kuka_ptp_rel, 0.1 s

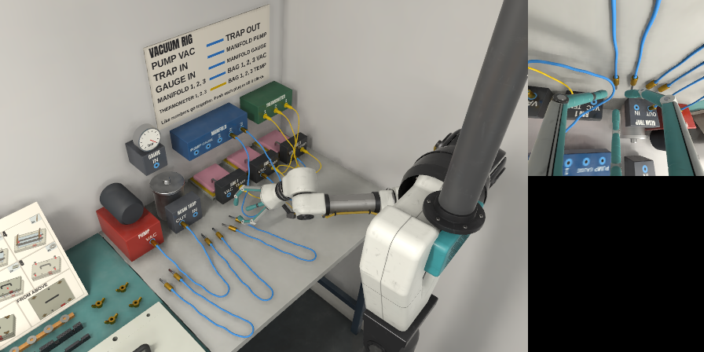R joints 13 39 -44 109 8 -54 -17, 621 -188 63, 69 15 -71, 16 92 35, 39, tips 0 -26 199, 22 13 200, -23 13 199. Torso joints 534. Base. Camera -149 555 1101, 51 -57 -64, -74 -67 0

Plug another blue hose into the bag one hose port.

PTP_REL {A1 -0.27, A2 -0.27, A3 -0.05, A4 -0.70, A5 -0.42, A6 0.68, A7 0.06}
GRIP(38.7)
